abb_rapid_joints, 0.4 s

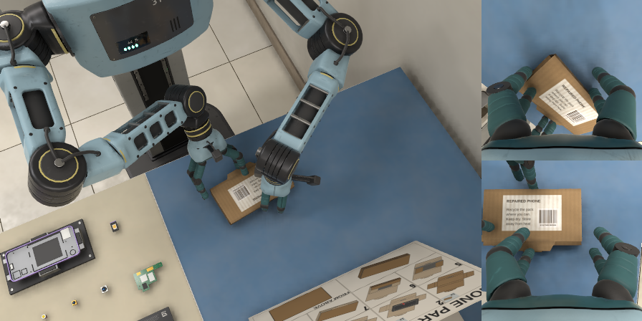R joints 85 13 -114 122 -140 86 26, 379 8 846, 55 3 -83, 5 -100 0, 92, tips 19 -54 131, 19 54 131, -19 54 131, -19 -54 131. L joints 62 28 -75 90 -112 99 19, 456 114 832, -11 9 -99, 76 -63 -14, 87, tips 19 52 131, 19 -51 132, -19 -51 131, -19 54 131. Torso joints 681. Base. Camera 777 -121 1868, -37 17 -91, 48 87 -3
T_ROB_R: MoveAbsJ [84.6,13.2,-113.6,121.8,-139.9,85.6,26.2], vmax, fine, tool0;
T_ROB_R: g_MoveTo 92.1;
T_ROB_R: Set_thumb [18.8,-53.9,130.7];
T_ROB_R: Set_index [18.6,54.4,131.0];
T_ROB_R: Set_middle [-18.6,53.9,131.2];
T_ROB_R: Set_ring [-18.6,-53.9,131.2];
T_ROB_L: MoveAbsJ [62.1,27.9,-74.8,90.4,-111.9,99.0,19.2], vmax, fine, tool0;
T_ROB_L: g_MoveTo 86.7;
T_ROB_L: Set_thumb [18.6,51.8,131.4];
T_ROB_L: Set_index [18.6,-51.1,131.8];
T_ROB_L: Set_middle [-18.6,-50.6,131.4];
T_ROB_L: Set_ring [-18.6,53.6,131.0];
Set_torso [680.6];
Set_base [0.0,0.0,0.0];

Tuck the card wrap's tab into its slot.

T_ROB_R: MoveAbsJ [83.0,11.8,-116.3,120.3,-144.6,85.9,28.6], vmax, fine, tool0;
T_ROB_R: g_MoveTo 92.8;
T_ROB_R: Set_thumb [18.4,-54.4,131.2];
T_ROB_R: Set_index [18.6,54.4,130.9];
T_ROB_R: Set_middle [-18.6,54.4,130.7];
T_ROB_R: Set_ring [-18.6,-54.4,131.3];
T_ROB_L: MoveAbsJ [61.8,28.2,-75.1,90.8,-112.0,98.9,19.0], vmax, fine, tool0;
T_ROB_L: g_MoveTo 89.5;
T_ROB_L: Set_thumb [18.6,52.6,131.4];
T_ROB_L: Set_index [18.6,-53.4,131.1];
T_ROB_L: Set_middle [-18.6,-54.5,131.2];
T_ROB_L: Set_ring [-18.6,52.7,131.2];
Set_base [0.0,0.1,0.0];
